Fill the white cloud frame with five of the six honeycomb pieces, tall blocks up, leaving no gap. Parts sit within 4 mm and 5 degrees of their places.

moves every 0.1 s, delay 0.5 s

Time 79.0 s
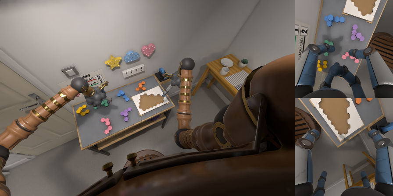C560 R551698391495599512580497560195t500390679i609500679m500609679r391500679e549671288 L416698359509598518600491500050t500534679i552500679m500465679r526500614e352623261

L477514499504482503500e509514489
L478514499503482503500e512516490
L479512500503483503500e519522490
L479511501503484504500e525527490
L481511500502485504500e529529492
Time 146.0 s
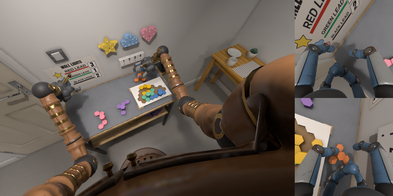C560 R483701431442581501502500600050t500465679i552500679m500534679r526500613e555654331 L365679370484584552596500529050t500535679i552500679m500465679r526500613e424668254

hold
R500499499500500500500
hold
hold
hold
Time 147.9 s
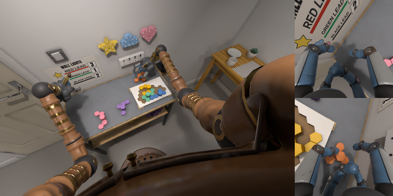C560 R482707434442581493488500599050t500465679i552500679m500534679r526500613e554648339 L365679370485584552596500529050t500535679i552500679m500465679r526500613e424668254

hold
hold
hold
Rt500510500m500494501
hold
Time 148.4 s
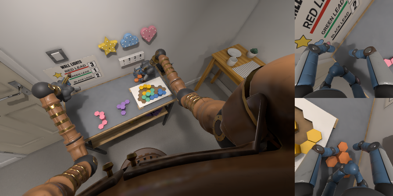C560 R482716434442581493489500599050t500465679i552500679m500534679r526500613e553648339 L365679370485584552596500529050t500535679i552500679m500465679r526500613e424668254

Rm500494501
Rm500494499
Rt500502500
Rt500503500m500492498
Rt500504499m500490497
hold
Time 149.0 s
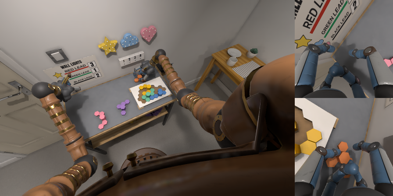C560 R482716434442581493489500599037t500474679i552500679m500530680r526500613e553648339 L365679370485584552596500529050t500535679i552500679m500465679r526500613e424668254

Rt500505497m501489496
Rt500506496m501488495
Rm501487494
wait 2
R500498499
R500496499
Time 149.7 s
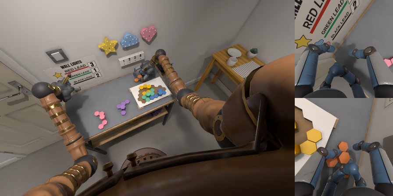C560 R482715434442581493489500599032t500474680i552500679m500526680r526500613e553648339 L365679370485584552596500529050t500535679i552500679m500465679r526500613e424668254

R500492499
R500488499
R500482499
R500477499
R500478499e504496505
R500482499e504495505
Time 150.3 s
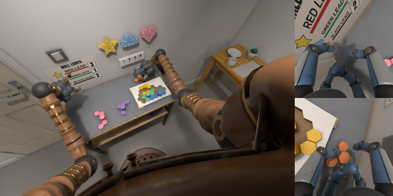C560 R482715434442581493489500599032t500474679i552500679m501525680r526500613e553648339 L365679370485584552596500529050t500535679i552500679m500465679r526500613e424668254

R500487499
R500492498
hold
hold
hold
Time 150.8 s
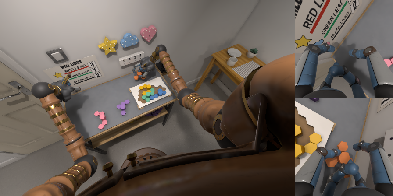C560 R482705434442582494489500599032t500474679i552500679m501525680r526500613e554648339 L365679370485584552596500529050t500535679i552500679m500465679r526500613e424668254

R502495498500501500500
R504492496500504500500
R508493492500508500500
R512495489500511500500
R515497486500513500500
R517499484500515500500
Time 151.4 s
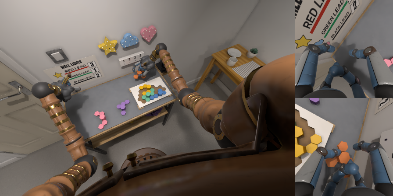C560 R482703434442581493489500599032t500474679i552500679m501525680r526500613e555648339 L365679370485584552596500529050t500535679i552500679m500465679r526500613e424668254

R517500483500517500500
R518500483500518500500
R518499483500517499500
R518499484500517499500
R517499484500518500500
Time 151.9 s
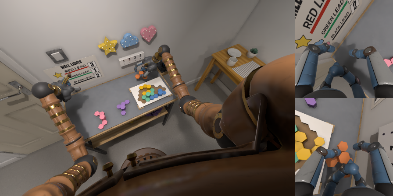C560 R487700430442582503505500600032t500474679i552500679m501525680r526500613e557655328 L365679369485584552596500529050t500535679i552500679m500465679r526500613e424668254

R518499484500518500500
R519498484500518500500
R518499484499518499500
R517500484499517499500
R517500484500517500500
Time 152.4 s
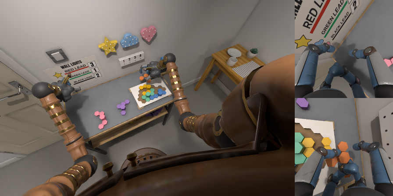C560 R497700422447582522538500593032t500474679i552500679m501525680r526500613e556666307 L365679370485584552596500529050t500535679i552500679m500465679r526500613e423668254

R517501484500518500500
R516502484500518499500
R515505485500517499500
R514509486500516499500
R510514491500511499500
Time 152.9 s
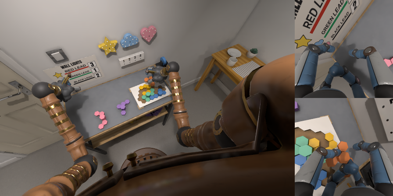C560 R507700415457582538567501574032t500474679i552500679m501525680r526500613e552671289 L365679370485584552596500529050t500535679i552500679m500465679r526500613e423668254

R505518496500505500500
R502514499500502500500
R501507499
hold
R500500498
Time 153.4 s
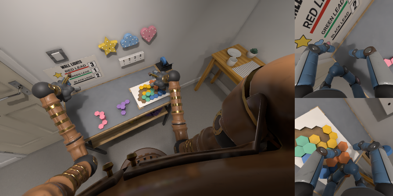C559 R517702407472582549587500549032t500474679i552500679m501525680r526500613e547673273 L365679370485584552596500529050t500535679i552500679m500465679r526500613e423668255

hold
hold
hold
hold
R500499495
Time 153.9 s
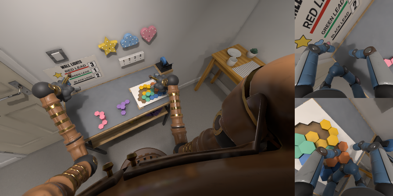C560 R518709406475583551590500544032t500474679i552500679m501525680r526500613e546673269 L365679370485584552596500529050t500535679i552500679m500465679r526500613e423668254

R499500491
R499501493
R500501497
hold
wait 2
R501501499499501500500
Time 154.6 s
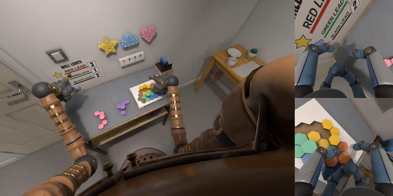C560 R518709404475583551590500544032t500474679i552500679m501525680r526500613e545673267 L365679370485584552596500529050t500535679i552500679m500465679r526500613e423668254

R501503500
R500504500
R500504499
R500504498
R500504498
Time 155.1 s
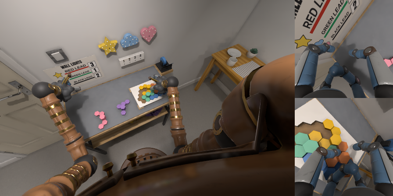C559 R518709404475583551590500544032t500474679i552500679m501525680r526500613e545673266 L365679370485584552596500529050t500535679i552500679m500465679r526500613e423668254

R501504499
R501504499
R501504499
R500503499
R500501499
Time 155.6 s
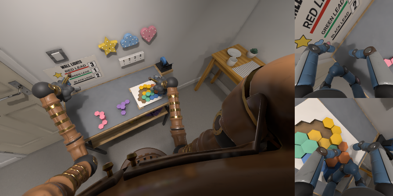C559 R518712404475583550590501543032t500474679i552500679m501525680r526500613e545673267 L365679370485584552596500529050t500535679i552500679m500465679r526500613e423668255

R500501499
hold
hold
Rt500492498m500506500
hold
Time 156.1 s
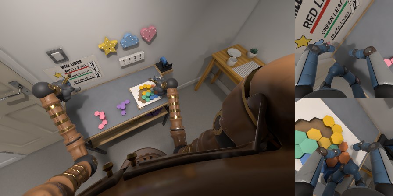C559 R518714404475583550590501543032t500474679i552500679m501525680r526500613e545673266 L365679370485584552596500529050t500535679i552500679m500465679r526500613e423668255

Rt500491498m500506500
Rt500492500m500507500
Rt500497502m499505500
Rt500501502
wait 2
Rt500501500
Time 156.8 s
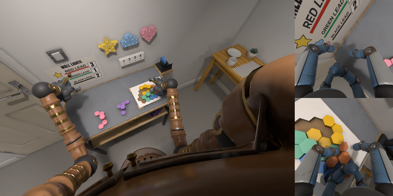C559 R518715404475583550590501543044t500466677i552500679m501530679r526500613e545673266 L365679370485584552596500529050t500535679i552500679m500465679r526500613e423668255

hold
hold
R500492499
R499483498
R494474496500496500500
R489470493500491500500
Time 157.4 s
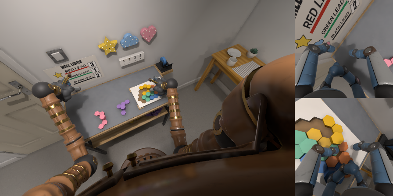C559 R518715404475583550590501543050t500465679i552500679m500535679r526500613e545673266 L365679370485584552596500529050t500535679i552500679m500465679r526500613e424668255

R484473489500486500500
R479479486499483501500
R477484485499482501500
R476489484500481500500
R476494484500481500500
